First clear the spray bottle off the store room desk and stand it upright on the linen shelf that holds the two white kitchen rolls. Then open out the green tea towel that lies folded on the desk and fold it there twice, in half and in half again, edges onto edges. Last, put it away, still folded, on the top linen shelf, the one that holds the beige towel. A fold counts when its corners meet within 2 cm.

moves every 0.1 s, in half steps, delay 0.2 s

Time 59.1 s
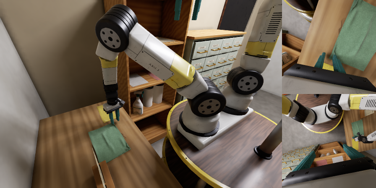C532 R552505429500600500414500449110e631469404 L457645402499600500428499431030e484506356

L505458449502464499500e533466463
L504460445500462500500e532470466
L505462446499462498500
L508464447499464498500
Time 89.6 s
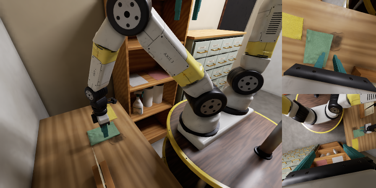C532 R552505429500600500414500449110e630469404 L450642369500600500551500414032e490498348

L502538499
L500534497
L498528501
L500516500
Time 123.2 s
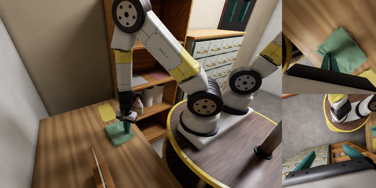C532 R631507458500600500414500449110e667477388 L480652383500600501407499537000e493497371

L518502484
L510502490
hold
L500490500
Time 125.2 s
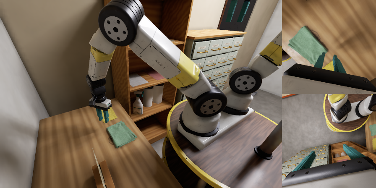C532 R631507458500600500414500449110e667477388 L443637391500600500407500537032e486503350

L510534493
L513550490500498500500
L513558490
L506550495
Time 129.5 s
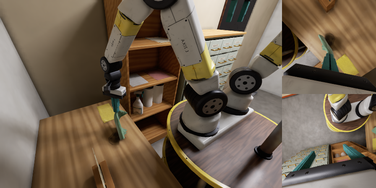C532 R631507458500600500414500449110e667477388 L467609388499600501408499540002e516479347

L530418530499516498500
L522436523500514497500
L515458514502510499500
L506478505
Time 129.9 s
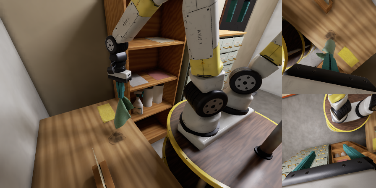C532 R631507458500600500414500449110e667477388 L473592394500600500414499550002e531473350

hold
hold
hold
hold
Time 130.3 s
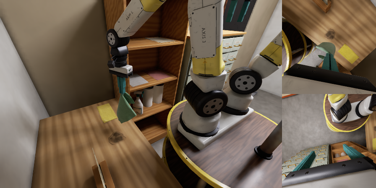C532 R631507458500600500414500449110e667477388 L473589395500600501415499552002e533473350

hold
hold
hold
hold
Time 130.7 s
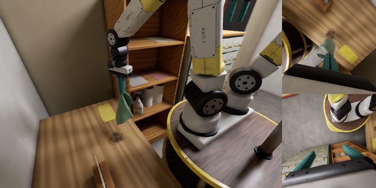C532 R631507458500600500414500449110e667477388 L473589395500600501415499552002e533473350

hold
hold
hold
hold
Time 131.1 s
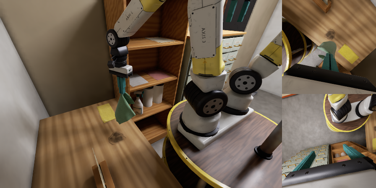C532 R631507458500600500414500449110e667477388 L473589395500600501415499552002e533473350

hold
hold
hold
hold
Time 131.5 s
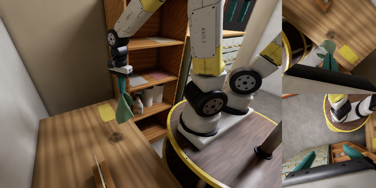C532 R631507458500600500414500449110e667477388 L473589395500600501415499552002e533473350

hold
hold
hold
hold
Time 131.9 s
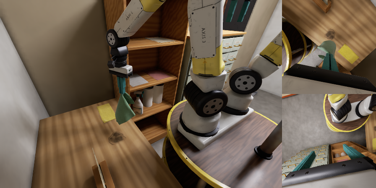C532 R631507458500600500414500449110e667477388 L473589395500600501415499552002e533473350

hold
hold
hold
hold
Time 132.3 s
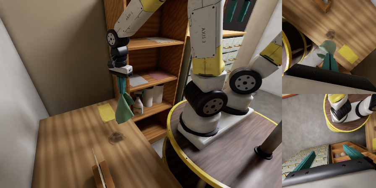C532 R631507458500600500414500449110e667477388 L473589395500600501415499552002e533473350

hold
hold
hold
hold
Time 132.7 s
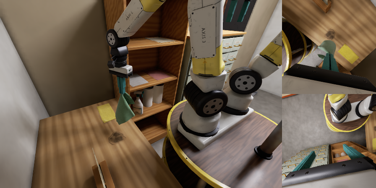C532 R631507458500600500414500449110e667477388 L473589395500600501415499552002e533473350

hold
hold
hold
hold
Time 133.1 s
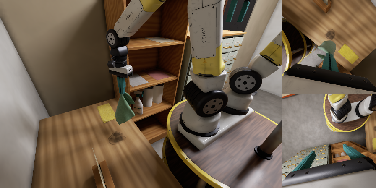C532 R631507458500600500414500449110e667477388 L473589395500600501415499552002e533473350

hold
hold
hold
hold
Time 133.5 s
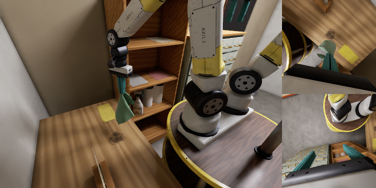C532 R631507458500600500414500449110e667477388 L473589395500600501415499552002e533473350

hold
hold
hold
hold
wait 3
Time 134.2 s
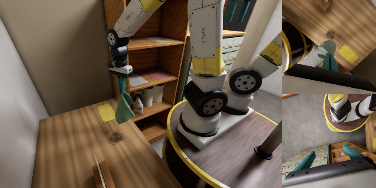C532 R631507458500600500414500449110e667477388 L473589395500600501415499552002e533473350

hold
R487514500498506501460 L495500506
R471530501497512502460 L489500516
R451550501495520504460 L484498519
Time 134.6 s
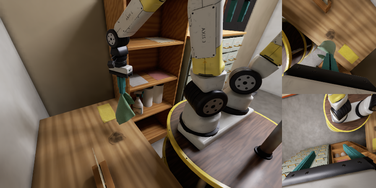C532 R630508458499600500413499451110e667477388 L473589396500600501415499552002e532473350

R437566502495526506500 L483498517
R431572501495528506500 L482498516
R431574501493530508460 L483500515
R431576504493530508474 L483500517
